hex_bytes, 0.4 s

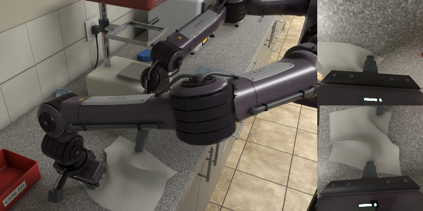R -47 631 688, -21 88 -43, -90 0 44, 0. L -164 631 548, 12 94 33, -93 -1 37, 0. Camera 647, 1 57 82, 100 -2 0

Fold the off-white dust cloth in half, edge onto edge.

7EB8027F48107FA7D7F628848267DD7E68017B1F90
